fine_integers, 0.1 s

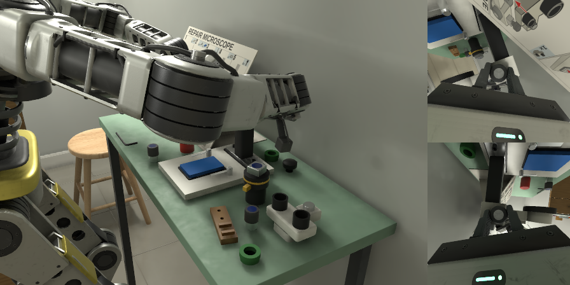R 465 -140 160, 9 87 -49, -95 -8 -31, 35. L 459 -53 158, 34 -84 -42, 84 7 53, 35. Base. Camera 78 -847 484, 36 82 -44, 92 -40 -1
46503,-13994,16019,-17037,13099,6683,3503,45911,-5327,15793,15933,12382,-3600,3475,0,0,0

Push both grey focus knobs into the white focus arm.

46456,-13877,16019,-17032,13103,6684,0,45874,-5419,15794,15943,12387,-3602,2493,-20,-2,-2
